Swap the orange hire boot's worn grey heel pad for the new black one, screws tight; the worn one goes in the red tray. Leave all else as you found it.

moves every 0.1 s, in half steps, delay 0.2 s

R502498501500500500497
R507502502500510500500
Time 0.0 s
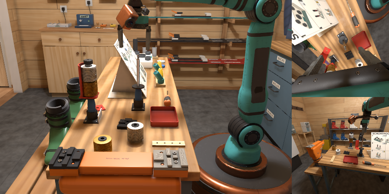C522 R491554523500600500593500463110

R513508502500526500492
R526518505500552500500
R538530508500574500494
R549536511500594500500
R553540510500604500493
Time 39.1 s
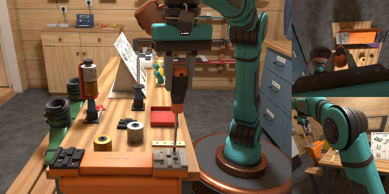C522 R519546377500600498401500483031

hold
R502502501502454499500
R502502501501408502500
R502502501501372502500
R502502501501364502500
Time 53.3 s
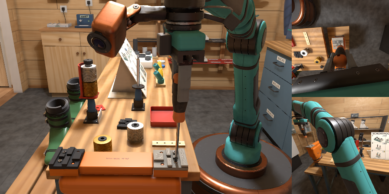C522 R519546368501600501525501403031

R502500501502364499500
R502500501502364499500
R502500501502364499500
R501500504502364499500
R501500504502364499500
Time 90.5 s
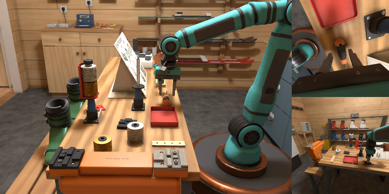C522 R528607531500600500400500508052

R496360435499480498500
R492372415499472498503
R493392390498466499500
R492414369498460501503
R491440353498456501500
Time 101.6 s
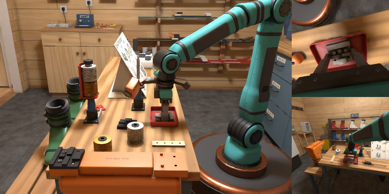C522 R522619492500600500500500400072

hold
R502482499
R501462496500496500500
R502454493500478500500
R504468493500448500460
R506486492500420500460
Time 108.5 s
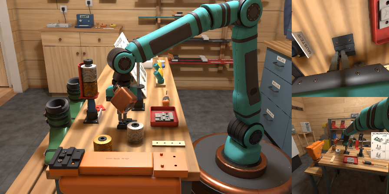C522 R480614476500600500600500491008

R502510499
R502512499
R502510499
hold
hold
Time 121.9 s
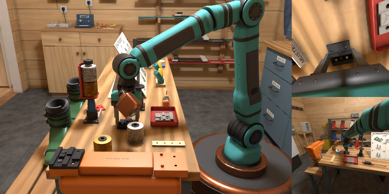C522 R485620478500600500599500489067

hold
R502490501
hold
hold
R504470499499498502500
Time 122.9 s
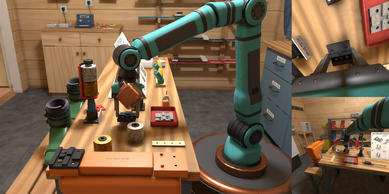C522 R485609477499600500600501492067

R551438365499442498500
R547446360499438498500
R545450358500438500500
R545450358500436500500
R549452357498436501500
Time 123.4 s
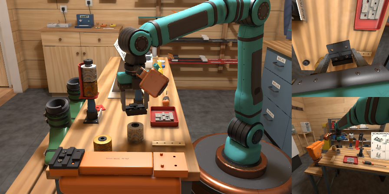C522 R494592453500600500596500529067

R549454359498438499500
R552454360498438499500
R550454363499438498500
R548454363500436500500
R544452363500436500500
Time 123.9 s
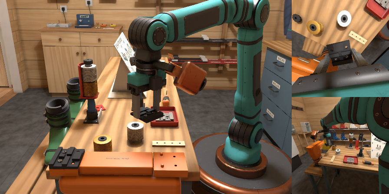C522 R504582422500600500572500570067

R543452361500438500500
R545452358499438498500
R546458356499438498500
R544472363498440501500
R531518398498456501500
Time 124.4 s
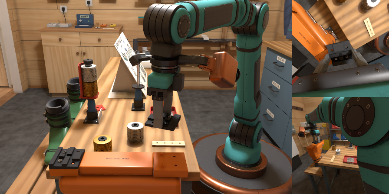C522 R514572392500600500532500595067

R518560441498474501500
R510574478
R507558496500496500500
R504530501
hold
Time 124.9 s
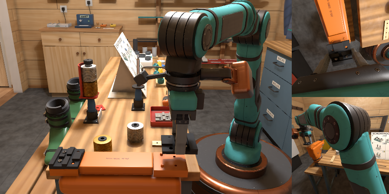C522 R520577372500600500502500600067

hold
hold
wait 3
R485502504
R471508508500502500500
R471512508
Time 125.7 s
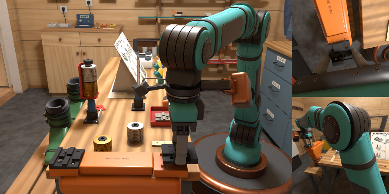C522 R521582372500600500501500600067

R485512504
R500510500
R504508501
R504508501
R504508501
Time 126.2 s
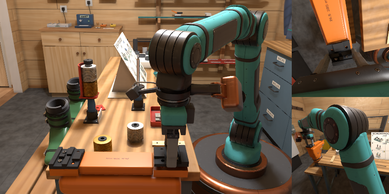C522 R516584373500600500502500600067

hold
hold
hold
hold
R502502501
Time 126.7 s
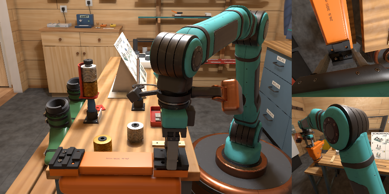C522 R516585372499600500502500600068

hold
R500504500
R501506502
hold
R501506502
R502506501
hold
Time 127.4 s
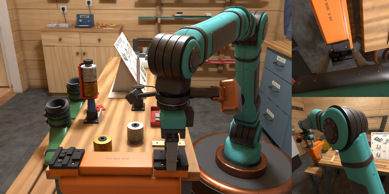C522 R516586372501600500502500600068

hold
R502496501500500500500
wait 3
R502498501500500500519
hold
hold
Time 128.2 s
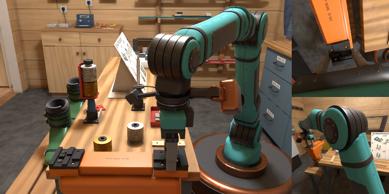C522 R516586372501600500502500600067

hold
hold
R502480501499500502500
R502456501499502502500
R506422515499516502503
R509400537500536500497
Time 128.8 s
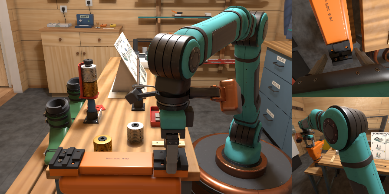C522 R516585372500600500502500600086

R508412571500564500500
R506448602500588500494
R506482623500604500504
R509500633500610500500
R511504634500612500500
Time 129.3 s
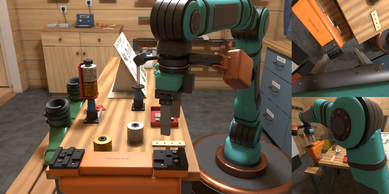C522 R517570385500600500541500591080

R512506638500612500496
R514504635500612500500
R515502633500610500500
R514502629501610502500
R513504627501610502495
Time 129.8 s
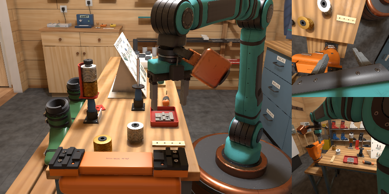C522 R518571414501600500596500529076

R518504628501612502500
R520502629500612500500
R520502629500612500500
R517506632500610500496
R513506634502610501500
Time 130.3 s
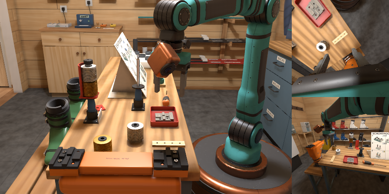C522 R521572442500600499585499448071

R513506634502610501500
R515504631502610501500
R515504627502610501495
R515504625502612499500
R515504627502612499500
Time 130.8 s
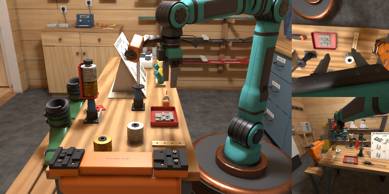C522 R524574470500600499518499402062

R515504631502612499500
R516502635502610501496
R515504633504610501500
R515504631504610499500
R513510627504608499500
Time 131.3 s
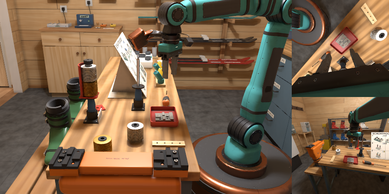C522 R527576498500600498438499422058

R510516622502604499497
R508540608502590499500
R505568592502574499500
R500596566504552499500
R498610542504534499500
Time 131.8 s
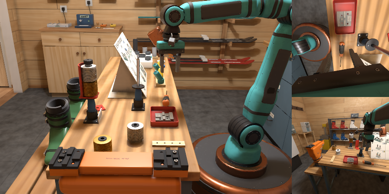C522 R529580524500600498401500488055

R496600522
R499578511502506501500
R502546506
hold
hold
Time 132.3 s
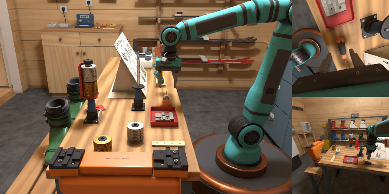C522 R528601531500600500400500508055

hold
hold
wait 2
R499524504500502500497
R495548505500502500504
R493574506
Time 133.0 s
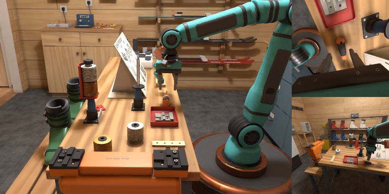C522 R528603531500600500400500508054

R497578503498502501500
R500570500
R503554497
R503530497
hold
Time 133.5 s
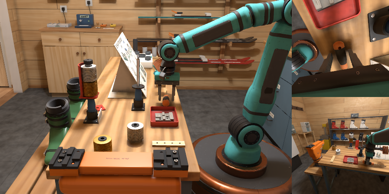C522 R527618531500600499400500510049

hold
R501498502500500500493
hold
hold
R502498501500500500493
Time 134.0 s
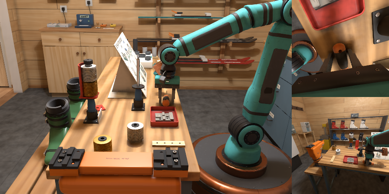C522 R528620531500600499400500510042

hold
R502498501500500500493
hold
hold
hold
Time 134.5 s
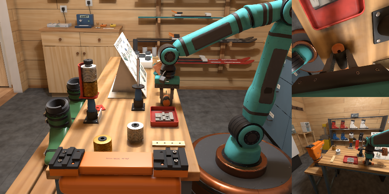C522 R528621531500600500400500510033

R500498500500500500493
R500498500500500500504
hold
R502498501
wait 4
R503474497
R504448486
R503428451494500502500
R501426415490498501500
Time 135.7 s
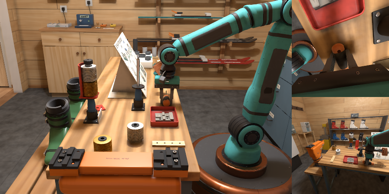C522 R528620531500600499400501510033

R496440378486498502500
R493456360484496501500
R493468352482496501500
R493474352479496500500
R493472352480498502500
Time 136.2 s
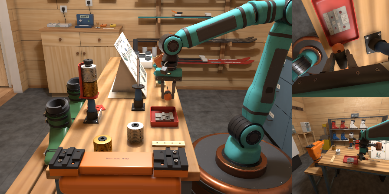C522 R527606513499600494400500509033

R495470352480498502500
R495466350480496502500
R494468348480496502500
R493470346480496502500
R493472344480498502500
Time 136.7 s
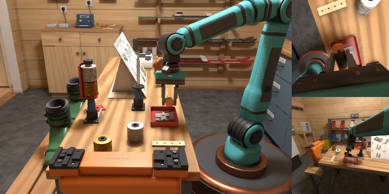C522 R526601480499598481400500507033

R493472344479498500500
R493470344479498500500
R491466346482496501500
R493464346482496501500
R495466345482496501500
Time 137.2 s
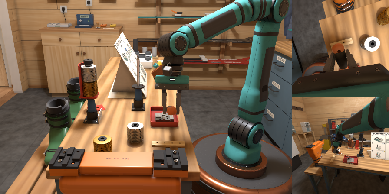C522 R524595447499595467400500505033

R497470345479498500500
R500478346480498502500
R499494357482498501500
R501530396486498502500
R502562443492498500500
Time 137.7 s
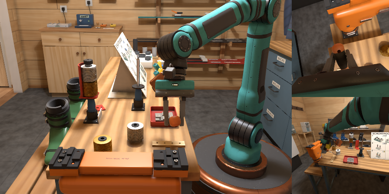C522 R523588414499590455400500503033

R503570482
R502556499
R501532502
R501514502
hold
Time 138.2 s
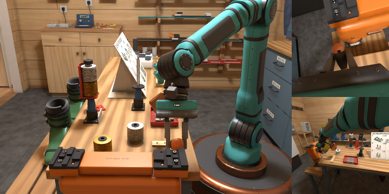C522 R523599400499587450400500502033

hold
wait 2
R502494506
R501492510
R500492515
R501494516
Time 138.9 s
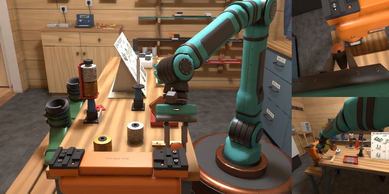C522 R523601400499587450400500502033

R500496515
R502494514
R502498499
hold
hold
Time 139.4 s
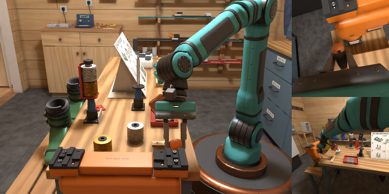C522 R523600403499586450400500502033

R502498499
hold
hold
R503486510502500499500
R503476518508500500500
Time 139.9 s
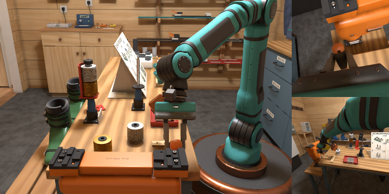C522 R523600402499587450400500502033

R502462529515500500500
R502456537519500501500
R501452546523500500500
R503452555525500499500
R505452561527500499504
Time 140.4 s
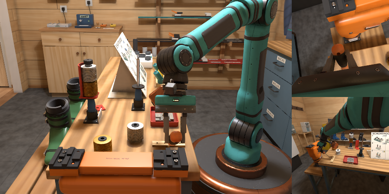C522 R523595406499590456400500502033

R506456565527500499500
R505460569529500500500
R504466574531500499500
R505474576531500499500
R505480576529500500500
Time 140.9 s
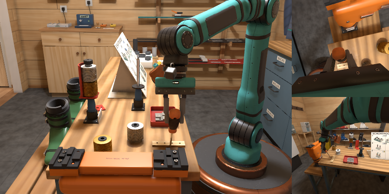C522 R523586419500596473400500502032

R504484572527500501500
R502486564525500499500
R500492552520500498500
R501496539516500499504
R503498526
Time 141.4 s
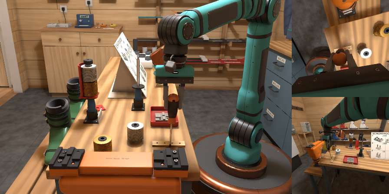C522 R523582434500600492400500502031

R504498513508500500500
hold
hold
hold
hold
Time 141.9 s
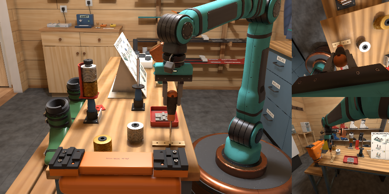C522 R523582439500600499400500502032

hold
R503482495502490501490
R502466485502476499500
R501458473500448500500
R500460463500426500500
R501464458498408501500
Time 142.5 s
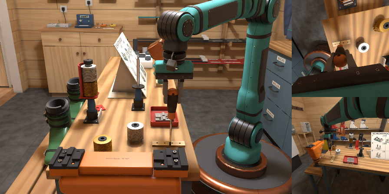C522 R523578438500600501400500494031

R499462454498400501500
R500462456498396501500
R500460456498394501500
R500458456498394501500
R499458454500394500500
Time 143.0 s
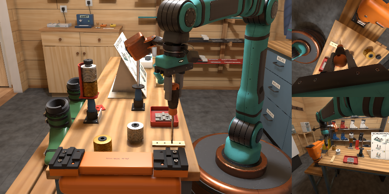C522 R523571428500600501429501430031

R498460455500394500500
R498462457500396500500
R499462459498396499500
R501460458498394499500
R502458458498394499500
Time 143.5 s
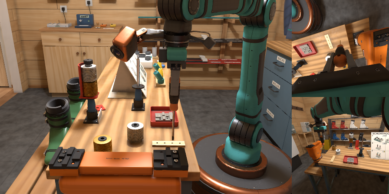C522 R522563419500600501501501400031

R501460458498394501500
R500462456500396500500
R499464454500394500500
R499466452499394498500
R499466454499394498500
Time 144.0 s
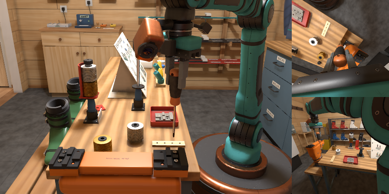C522 R522555409499600501573501431031

R500462456499394498500
R500462456500394500500
R500460456500394500500
R498462457499396498500
R501460458499396498500
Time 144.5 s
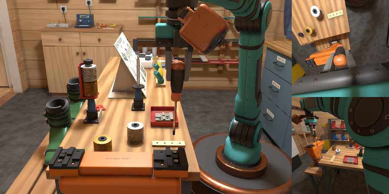C522 R521547399499600500600501505031

R502462456499394498500
R504460455500394500500
R503462453500394500500
R502464456502394499500
R502466456502396499500
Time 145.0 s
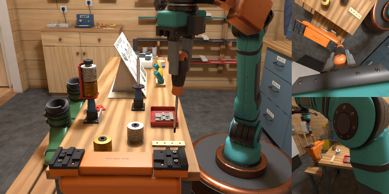C522 R521539389500600500566500575031

R501466458502402499500
R502470462500412500500
R502490470500428500500
R504512478500448500500
R504532486501470502500
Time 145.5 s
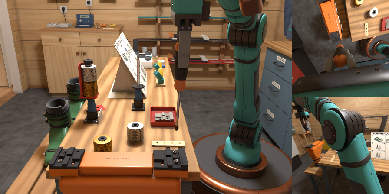C522 R521533379500600500497500600031

R505538495
R504528499
hold
hold
hold
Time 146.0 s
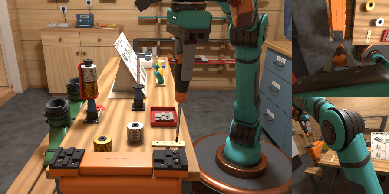C522 R521539377500600500479500598031

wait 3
R498510501499500498500
R494522500499500496500
R492528500
R496524501
R501516504
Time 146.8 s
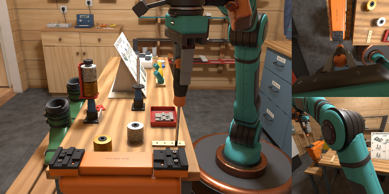C522 R520542377501600500479500598031

R503512503
hold
R502502501
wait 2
R501502502502546499500
R500502500502590499500
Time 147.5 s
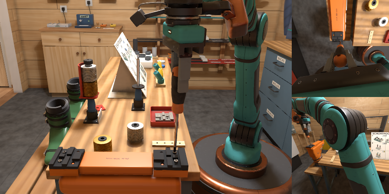C522 R520545377501600500479501598031

R500502500502628499500
R501502502500636500500
R502502501500638500500
R502502501500636500500
R502502501502636499500
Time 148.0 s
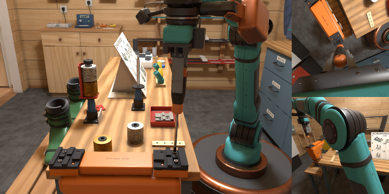C522 R520545376502600499540500591031

R501502502502636499500
R501502504501638498500
R501502504501638498500
R503502503502638499500
R503502503502636499500
